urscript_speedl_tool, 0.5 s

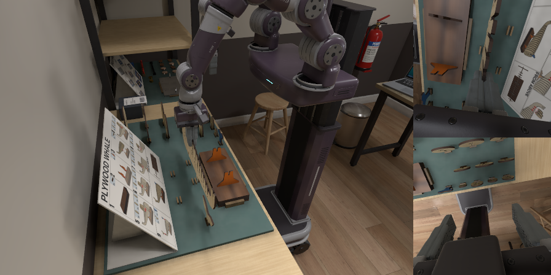R 7 396 1033, 0 100 0, -27 0 96, 94. L -53 507 670, -1 100 -1, -96 -1 -27, 5. Base. Camera 708, -1 59 80, 100 1 0

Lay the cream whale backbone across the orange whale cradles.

speedl(in_tool([0.000, 0.000, 0.000, 0.00, 0.00, 0.00]), a=5) # right
rq_move(0) # right
speedl(in_tool([-0.004, -0.182, -0.074, 0.00, -0.01, 0.00]), a=5) # left
rq_move(254) # left
set_base([0.000, 0.000, 0.000])
